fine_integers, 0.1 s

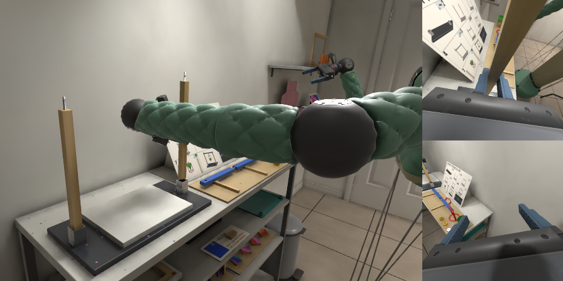R 573 -516 408, 84 43 -34, 54 -76 36, 110. L 831 378 209, -17 -85 -50, -98 19 0, 19. Base. Camera 379 1115 465, 41 -87 -28, -90 -44 6
57331,-51608,40798,-22988,-10688,-17749,11000,83086,37832,20862,14016,-17044,8055,1929,0,0,0

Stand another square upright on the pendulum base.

57336,-51608,40797,-22978,-10686,-17765,11000,83131,37791,20502,14009,-17036,8060,928,-6,5,0
